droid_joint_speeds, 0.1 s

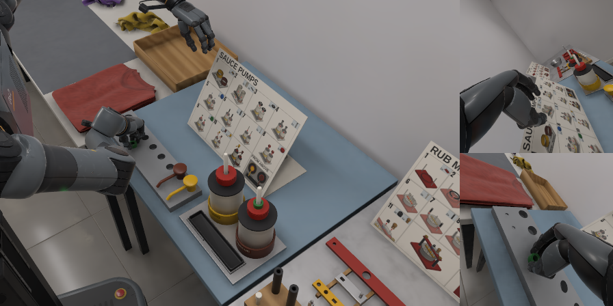R joints 48 -11 -105 61 11 -43 75, 339 292 905, 0 0 -100, 65 76 0, 17, tips 16 28 124, 25 60 125, 6 62 124, -13 41 58. L joints 48 84 -56 88 148 -47 -73, 599 313 1201, 18 -33 -93, -46 80 -37, 40, tips 16 -18 124, 26 -75 125, 6 -75 125, -13 -40 67. Torso joints 898. Base. Camera 293 -784 1967, 23 63 -74, 94 -35 0

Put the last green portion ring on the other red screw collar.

[0.10, 0.09, 0.11, 0.27, 0.08, -0.17, -0.08, 0.98, 0.000, 0.000, 0.000, 0.000, 0.000, 0.000, 0.000, 0.000, 0.000, 0.000, 0.000, 0.000, 0.00, 0.00, 0.00, 0.00, 0.00, 0.00, 0.00, 0.58, 0.000, 0.000, 0.000, 0.000, 0.000, 0.000, 0.000, 0.000, 0.000, 0.000, 0.000, 0.000, 0.000, 0.000, 0.000, 0.00]
